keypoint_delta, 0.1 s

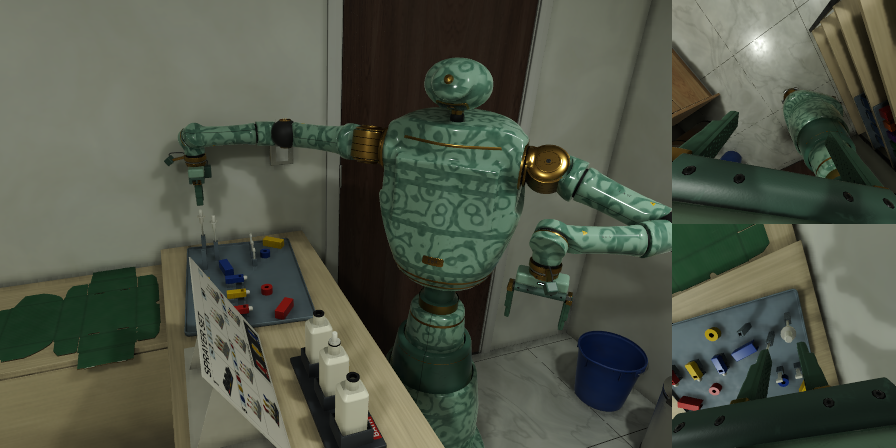R -438 634 1529, 1 100 -1, -21 1 98, 33. L 483 703 990, 0 100 0, -91 0 42, 110. Base. Camera 1694, 1 42 91, 100 -1 0

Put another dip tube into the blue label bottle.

R496512505498500501498499501 L500500500 B500500500
